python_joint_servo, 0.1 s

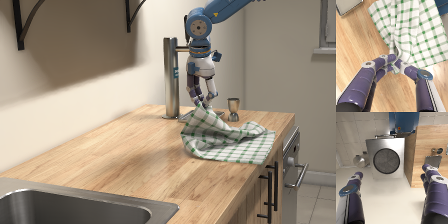R joints 164 1 84 -1 -79 -90, 532 -234 1334, 0 0 -100, 0 100 0, 126, tips 0 -75 146, 12 74 147, -12 74 147. L joints 142 51 83 -28 -54 -43, 535 470 1050, 8 -25 -96, -90 40 -18, 0, tips 0 14 144, 12 0 145, -12 1 146. Torso joints 838. Camera 76 1709 1340, 40 -88 -23, -91 -41 -4
right.servo_j([2.870, 0.023, 1.472, -0.022, -1.383, -1.576])
right.gripper.move(0.126)
right.move_thumb(0.000, -0.075, 0.146)
right.move_index(0.012, 0.074, 0.147)
right.move_middle(-0.012, 0.074, 0.147)
left.servo_j([2.480, 0.889, 1.447, -0.492, -0.942, -0.745])
left.gripper.move(0.000)
left.move_thumb(0.000, 0.014, 0.144)
left.move_index(0.012, 0.000, 0.145)
left.move_middle(-0.012, 0.001, 0.146)
torso.move(0.838)

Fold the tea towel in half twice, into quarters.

right.servo_j([2.870, 0.022, 1.472, -0.022, -1.382, -1.576])
left.servo_j([2.522, 0.997, 1.419, -0.502, -1.029, -0.952])
left.move_thumb(0.000, -0.004, 0.135)
left.move_index(0.012, 0.016, 0.136)
left.move_middle(-0.012, 0.016, 0.137)
